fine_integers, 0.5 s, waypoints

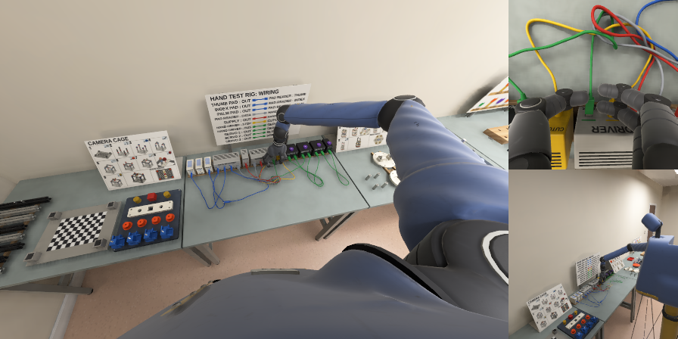R 781 -286 42, 0 5 -100, 0 100 5, 12, tips 0 -18 159, 15 16 160, -15 16 160. Base. Head -12 52. Camera 130 -23 880, 60 -12 -79, -21 -98 0
78114,-28603,4242,-15,31392,833,1223,0,-1835,15888,1517,1630,16000,-1517,1647,15999,0,0,0,-2085,9072

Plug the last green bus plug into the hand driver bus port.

79048,-28458,4220,-38,31308,793,1165,0,-1777,15872,1517,1602,16018,-1517,1710,16068,11,4,8,-2079,9071
